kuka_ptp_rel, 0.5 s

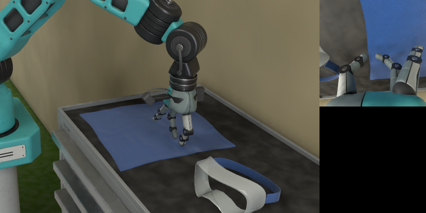R joints 52 39 81 -2 61 -137, 363 -428 1008, 0 3 -100, 6 100 3, 17, tips 0 -19 121, 19 83 111, 0 12 122, -19 83 111. Camera -180 -1261 1528, 46 79 -41, 87 -49 5

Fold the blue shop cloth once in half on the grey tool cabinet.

PTP_REL {A1 -0.04, A2 1.96, A3 2.03, A4 0.18, A5 -4.00, A6 -0.17}
GRIP(20.4)
SET_index({index_x 0.0, index_y 1.2, index_z -1.2})
SET_ring({ring_x 0.0, ring_y 1.2, ring_z -1.2})
